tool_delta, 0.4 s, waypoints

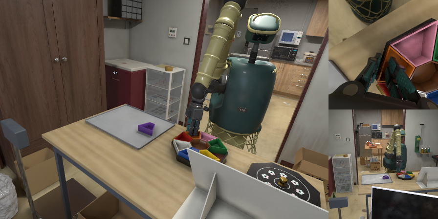R 199 511 897, 0 100 0, 19 0 -98, 22. Camera 565, 4 40 91, 100 -9 0

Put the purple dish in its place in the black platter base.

R500500491501501501500
